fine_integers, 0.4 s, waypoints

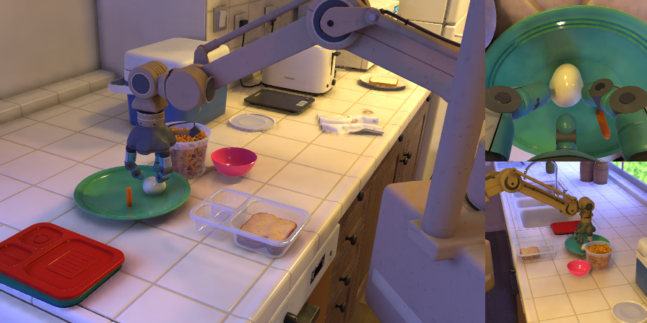R 496 569 64, 0 0 -100, -85 53 0, 35, tips 0 -28 119, 24 14 119, -24 14 119. Camera -606 720 602, 86 -29 -42, -30 -95 4
49557,56923,6425,-15214,27473,-43,3511,0,-2809,11934,2430,1403,11924,-2400,1386,11905

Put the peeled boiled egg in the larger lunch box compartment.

49492,56997,5870,-15214,27474,-44,4730,0,-3563,11939,3062,1721,11919,-3084,1734,11909
